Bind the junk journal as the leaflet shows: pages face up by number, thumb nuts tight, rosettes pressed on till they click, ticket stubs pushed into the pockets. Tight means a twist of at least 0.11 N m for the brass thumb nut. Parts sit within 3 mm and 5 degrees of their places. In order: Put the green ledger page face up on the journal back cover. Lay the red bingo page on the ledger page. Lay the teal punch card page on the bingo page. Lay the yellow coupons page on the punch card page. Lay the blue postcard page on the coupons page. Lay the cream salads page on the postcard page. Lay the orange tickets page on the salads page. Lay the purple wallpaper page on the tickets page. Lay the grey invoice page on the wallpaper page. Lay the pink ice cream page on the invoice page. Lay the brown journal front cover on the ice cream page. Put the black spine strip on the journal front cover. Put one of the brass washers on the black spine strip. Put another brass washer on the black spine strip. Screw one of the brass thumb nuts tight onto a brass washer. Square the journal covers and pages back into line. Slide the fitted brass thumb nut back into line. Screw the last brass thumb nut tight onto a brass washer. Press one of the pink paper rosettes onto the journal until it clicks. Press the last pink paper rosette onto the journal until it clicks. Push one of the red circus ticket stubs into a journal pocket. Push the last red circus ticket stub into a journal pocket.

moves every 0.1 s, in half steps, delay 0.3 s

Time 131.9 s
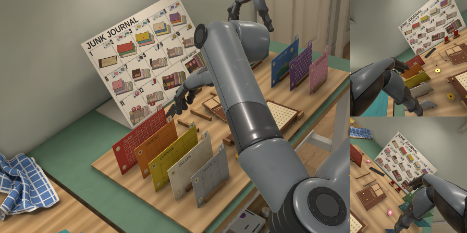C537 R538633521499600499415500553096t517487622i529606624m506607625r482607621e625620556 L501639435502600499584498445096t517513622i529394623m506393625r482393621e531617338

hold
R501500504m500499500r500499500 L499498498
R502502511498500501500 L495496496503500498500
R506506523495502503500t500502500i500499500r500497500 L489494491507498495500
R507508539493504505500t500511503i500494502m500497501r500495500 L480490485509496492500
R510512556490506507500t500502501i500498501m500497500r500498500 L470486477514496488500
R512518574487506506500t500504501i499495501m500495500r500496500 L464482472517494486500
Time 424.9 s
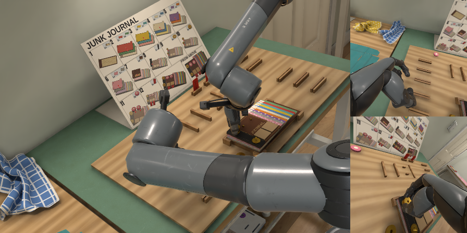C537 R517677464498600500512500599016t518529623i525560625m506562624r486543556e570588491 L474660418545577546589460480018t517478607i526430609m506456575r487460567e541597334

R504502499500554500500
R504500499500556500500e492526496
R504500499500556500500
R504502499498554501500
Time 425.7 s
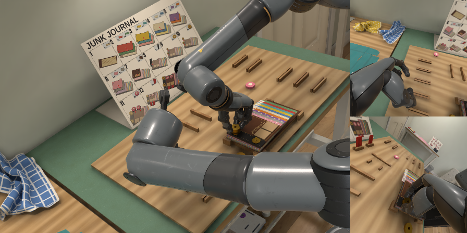C537 R518677464500600502584499553016t518529623i525560625m506562624r486543556e566601490 L474660418545577546589460480018t517478607i526430609m506456575r487460567e541596334

R502502499498556501500
R502502499498554501500
R502502499498554501500
R501502497498556501500
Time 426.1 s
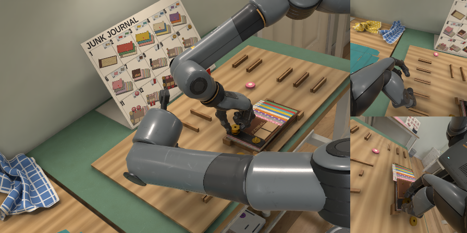C537 R518677463500600502598499519016t518529623i525560625m506562624r486543556e566606495 L475660418545577546589460480018t517478607i526430609m506456575r487460567e541596334

R501502497499556498500
R501502497499556498500
R502502499498554501500t501519494m500492497e514490546
R502502499498554501500
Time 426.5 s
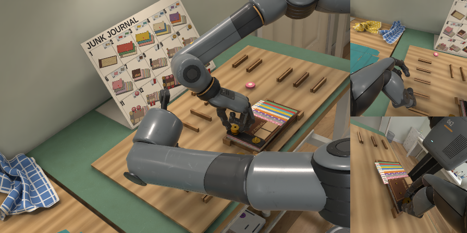C537 R519677463501600502597500478016t518529623i525560625m506562624r486543556e567608502 L475660418545577546589460480018t517478607i526430609m506456575r487460567e541596334

R501502497500556500500
R501502497500556500500
R501502497498554501500
R501502497498554501500
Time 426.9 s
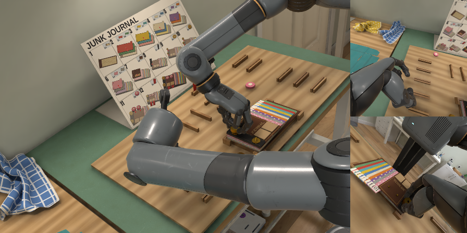C537 R519677463502600501580500440015t517529623i525559625m506562624r486543556e570606512 L475660418545577546589460480018t517478607i526430609m506456575r487460567e541596334

R499502498500556500500
R499502498500556500500
R499502498500554500500
R500502500500554500500
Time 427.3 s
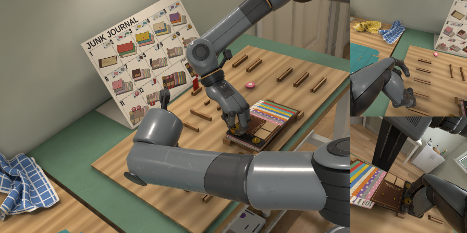C537 R519677462502600501544500410015t517528623i525559625m506562624r486543556e576604522 L475660418545577546589460480018t517478607i526430609m506456575r487460567e541596334

R500502500499556503500
R498502501499556503500
R498502501500554500500e526468516
R498502501500546500500
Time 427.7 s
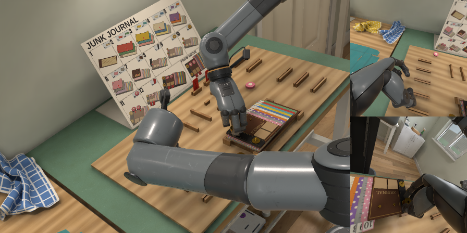C537 R518677462502600500509500400015t517529623i525559625m506562624r486543556e583600530 L475660418545576546589460480018t517478607i526430609m506456575r487460567e541596334

R498502501500538500500
R498502501500530500500
R501502502500520500500
R501502502500510500500
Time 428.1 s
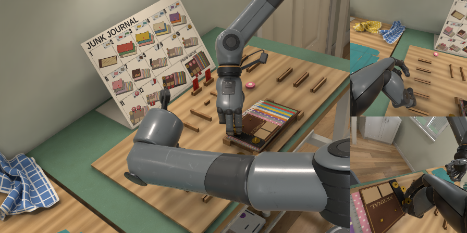C537 R518677461502600499472500404015t516529623i525559625m506562624r486543556e587594533 L475660418545576546589460480018t517478607i526430609m506456575r487460567e542596334

hold
hold
hold
R500502500e497482488
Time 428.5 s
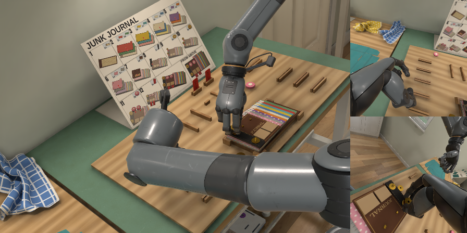C537 R518677461502600499459500409015t516529623i525559625m506562624r486543556e588591533 L475660418545577546589460480018t517478607i526430609m506456575r487460567e541596334

Re495464475
Re495458467
Rt504520494i499491497e495460467
Re495462467
